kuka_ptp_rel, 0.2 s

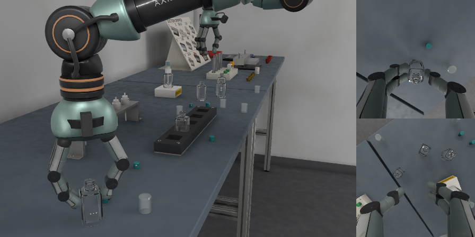R joints 27 12 75 11 -102 -75, 557 -330 1013, 0 0 -100, 31 95 0, 45, tips 0 -32 145, 12 30 146, -12 30 147. L joints 2 47 57 51 -70 19, 365 619 899, 0 0 -100, -71 -70 0, 29, tips 0 24 146, 12 -22 147, -12 -22 147. Torso joints 925. Base. Camera 20 1018 1164, 43 -86 -28, -90 -44 0

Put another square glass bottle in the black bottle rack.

R: GRIP(44.9)
L: GRIP(12.4)
L: SET_thumb({thumb_x 0.0, thumb_y -10.4, thumb_z -2.9})
L: SET_index({index_x 0.0, index_y 6.1, index_z -1.8})
L: SET_middle({middle_x 0.0, middle_y 7.1, middle_z -1.8})
